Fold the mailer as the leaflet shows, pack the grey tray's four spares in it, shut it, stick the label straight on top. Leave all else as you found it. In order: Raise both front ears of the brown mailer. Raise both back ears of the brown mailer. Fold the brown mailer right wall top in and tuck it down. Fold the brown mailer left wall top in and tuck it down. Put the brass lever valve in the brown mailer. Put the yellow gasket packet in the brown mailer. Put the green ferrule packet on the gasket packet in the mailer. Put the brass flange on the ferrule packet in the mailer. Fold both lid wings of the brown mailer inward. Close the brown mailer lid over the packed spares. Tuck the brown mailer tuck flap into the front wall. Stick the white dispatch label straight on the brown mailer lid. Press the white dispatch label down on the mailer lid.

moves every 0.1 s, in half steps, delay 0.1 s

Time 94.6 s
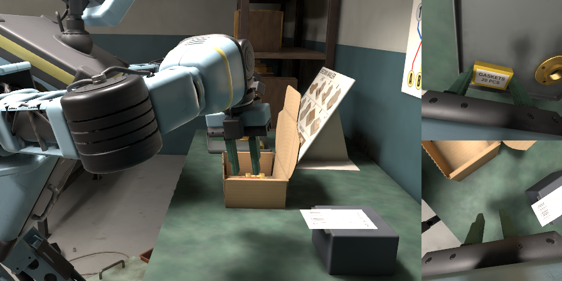C515 R517564438518598511593487466030e471523365 L539592588516599500500500600068e458535615

L499500499500502500490
hold
L500500500500500500500
hold
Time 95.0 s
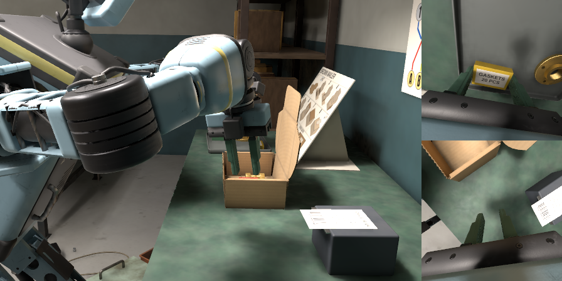C515 R517564438518598511593487466030e471523365 L539592588516599500501500600068e458535616

hold
L500472500e500482500
L499444501
L500424500
L503416494
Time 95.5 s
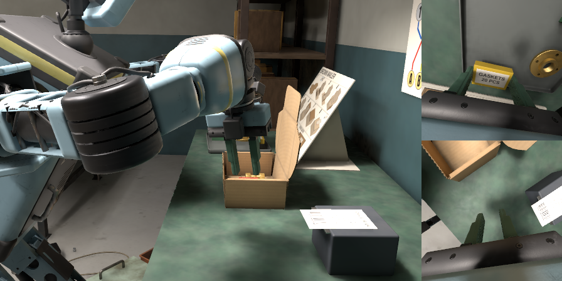C515 R517564438518598511593487466030e472523365 L539585588516599500501500600068e458533616

L495420466
L487434431
L477462391e524476479
Re497496497 L470486360499502501500e537480468
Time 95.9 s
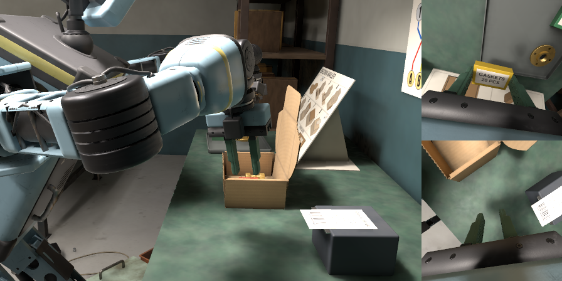C515 R517564438517598511593487466030e472523365 L537569578516599500501500600068e460527614

L465498347e543482458
L468502347499502501500
L480498352
L490498359
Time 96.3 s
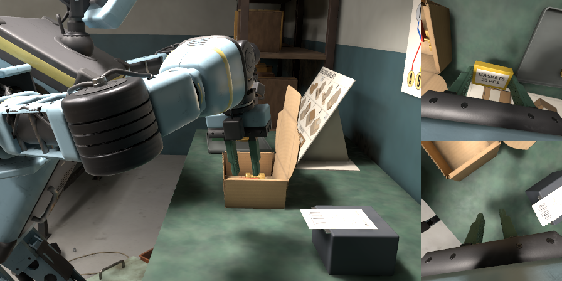C515 R517564438518598511593487466030e472524365 L531568546516599500502500600068e469524605

L496502361500500500500e562486410
L497502360e557486404
L497500360e553488394
L498502361e545494390
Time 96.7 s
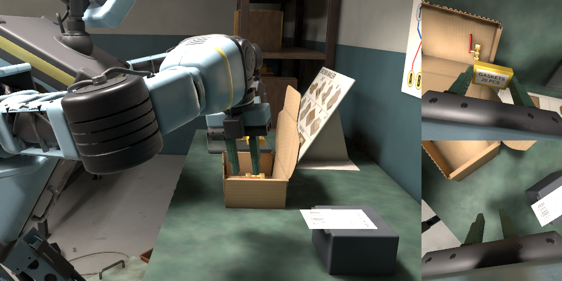C515 R517564438518598511593487466030e472523365 L530568515515599500502500600068e483521586

L497500360e538494381
L494504363e527496384
L495520395
L497538435
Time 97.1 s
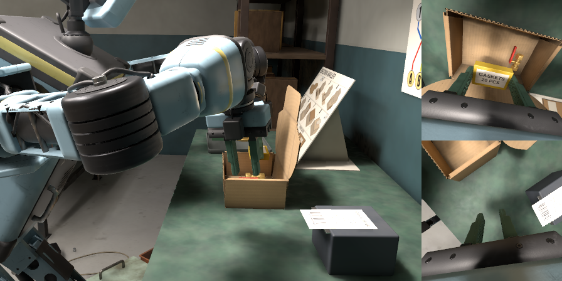C515 R517564438517598511593487466030e472524365 L529569486515599500502500600068e491520561

L499558475
L501566496
L500570503
L500570500e503530500
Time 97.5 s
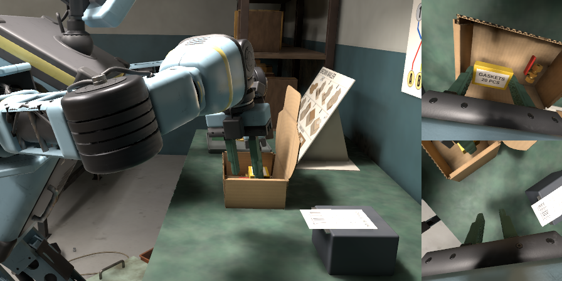C515 R517564438518598511593487466030e472523365 L528582481516599500502500600068e493526553

L500556500
L500532500
L500516500
hold
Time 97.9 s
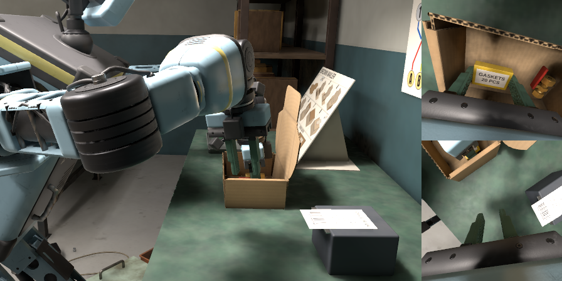C515 R517564438517598511593487466030e471523365 L528592481516599499502500600068e493531553

L500500500
hold
L500500500500500500514
L500500500500500500508
hold
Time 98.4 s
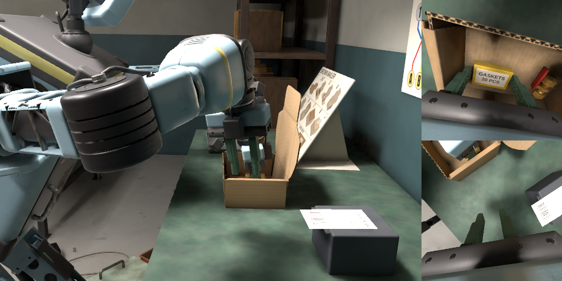C515 R517564438518598511593487466030e471523365 L529592481516599499502500600081e493531553

hold
L500496500
L500476500
L501450501
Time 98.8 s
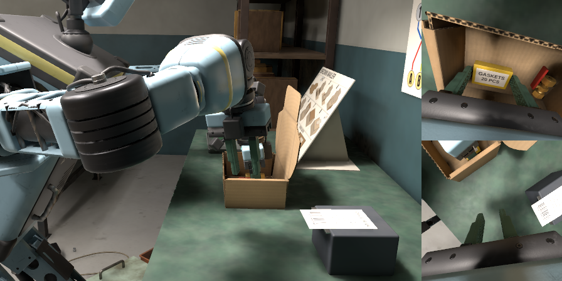C515 R517564438518598511593487466030e471523365 L528592481516599500502500600076e493531553

L500416500
L496396504e493444505
L494410522e491452519
L491442549e490468544
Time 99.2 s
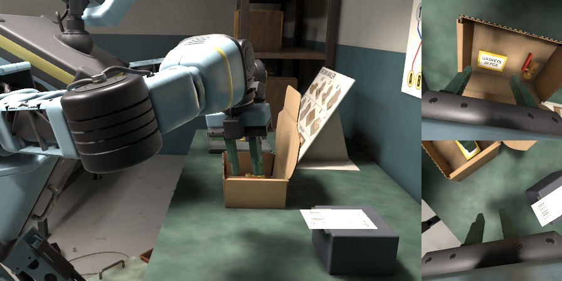C515 R517564438518598511593487466030e471523365 L528573481516599499502500600076e492523554

L488476591e483488587
L483494627e471498622
L478502644e459506632
L477502648e446510632
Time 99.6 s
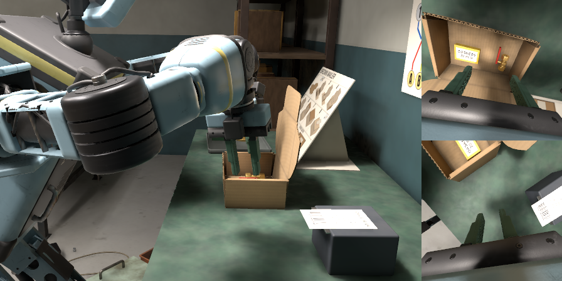C515 R517564438518598511593487466030e471523365 L525568503516599499502500600076e488519571

L477504648e434514627
L479504648500496503500e425512616
L481504647499468504500
L481500644499440504500
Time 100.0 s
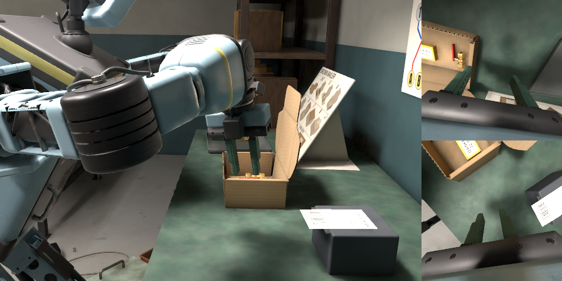C515 R517564438518598511593487466030e471523365 L520569535515599499498501600076e475522599

L478500644500428506500
L476498646500424506500e420510565
L478496641499424504500e419506557
L479496646500424503500
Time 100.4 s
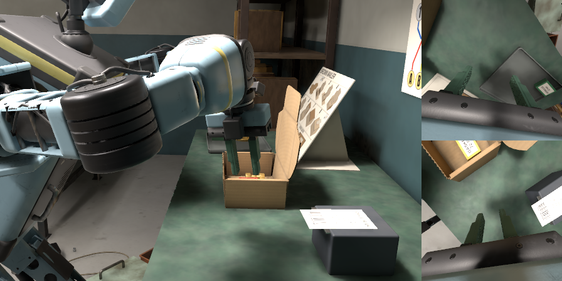C515 R517564438518598511593487466030e471523365 L516568566511599505447501585076e457525615

L479500643503426503500
L478504641504426501500
L477504639506426500500
L476508637507428498500
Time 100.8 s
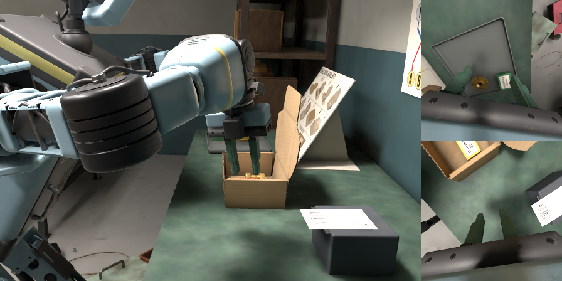C515 R517564438518598511593487466030e471523365 L511568597505599511410500544076e442528624

L481536617506442497500
L487562586504460498500
R500500500 L495548547503480500500
L501516514
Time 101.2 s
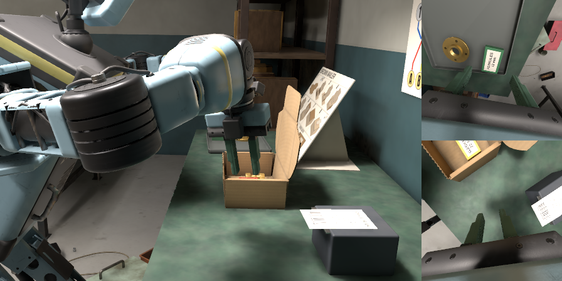C515 R517564438518598511593487466030e471523365 L507577619501599515400500506076e432532628

hold
hold
L501512499501502499482
L501522499
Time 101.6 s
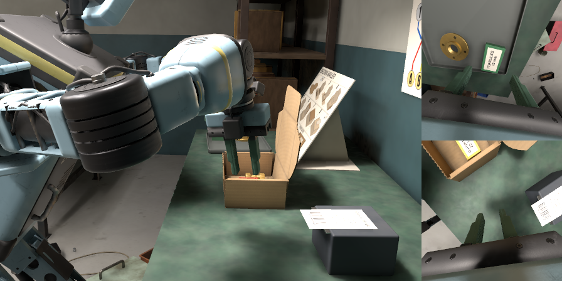C515 R517564438518598511593487466030e471523365 L507578620501599515400500506076e432532628

L503526500500502500500
L504526498
L504536498
L503546500e501502501
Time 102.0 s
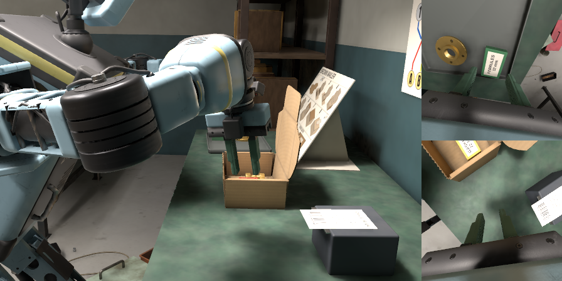C515 R517564438518598511593487466030e471523365 L508584620502599516400501507058e432533628

L501544501
L501532501
L500518500
L500506500
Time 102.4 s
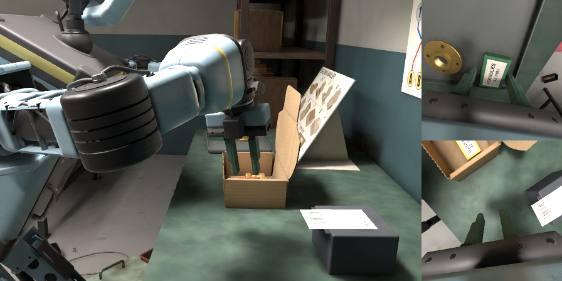C515 R517564438518598511593487466030e471523365 L508592620502599516400501507058e432534628

hold
hold
L499500499500500500460
L500500497500502500460
L499500499500502500460
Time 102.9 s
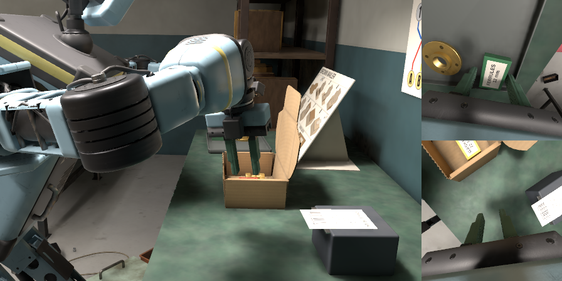C515 R517564438518598511593487466030e471523365 L508592620502599516400501507051e432534628

L500500500500500500490
L500500500500498500490
L500500500500500500490
hold
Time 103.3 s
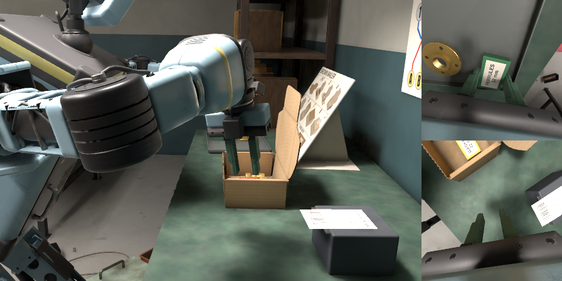C515 R517564438518598511593487466030e471523365 L508592620502599516400501508044e432534628

hold
hold
L500472500
L501444499
L501420499
